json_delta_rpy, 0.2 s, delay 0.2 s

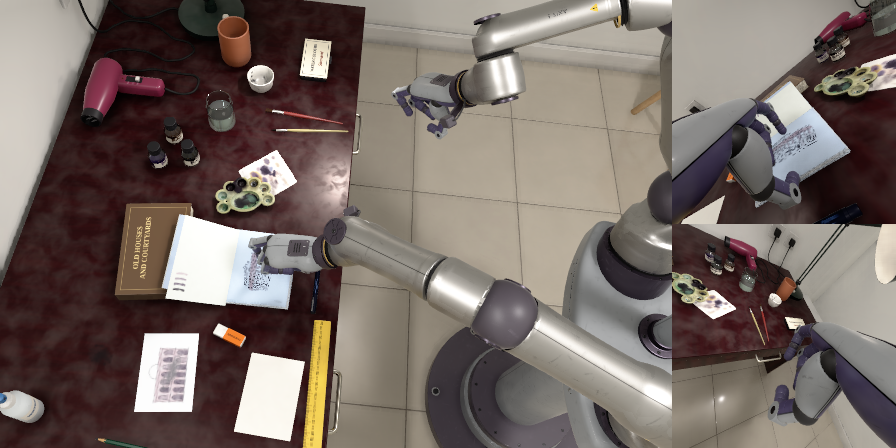R 521 -281 185, -4 2 -100, 81 -59 -4, 17, tips 17 24 115, 26 79 114, 6 36 98, -11 31 88. L 739 28 30, 24 3 -97, -96 -11 -24, 34, tips 17 -13 126, 26 -89 127, 6 -36 99, -11 -31 88. Camera 587 462 1121, 5 -45 -89, -97 -23 7

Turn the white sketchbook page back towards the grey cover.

{"right": {"grip": 0.15}, "left": {"position": {"x": 1.4, "y": 0.1, "z": -1.9}}}
